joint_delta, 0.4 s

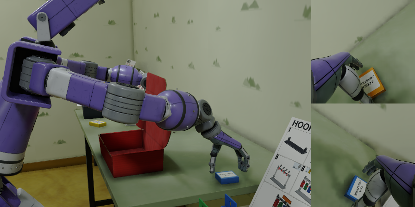R joints 103 54 -92 85 54 -48 51, 625 -302 842, 0 0 -100, 100 -8 0, 84, tips 15 -3 124, 21 96 125, 4 97 125, -13 97 121. L joints 98 51 -81 65 74 -42 12, 659 354 841, 0 0 -100, -100 10 0, 96, tips 15 10 124, 21 -104 125, 4 -104 125, -12 -104 122. Torso joints 406. Base. Camera 85 -1318 1305, 28 94 -21, 96 -29 -3

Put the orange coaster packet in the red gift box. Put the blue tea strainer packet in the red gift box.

R486488477479480534522501t500500500i500501500m500500500r500500500 L475487499477496529494500t500500500i500500500m500500500r500500500 B500500500
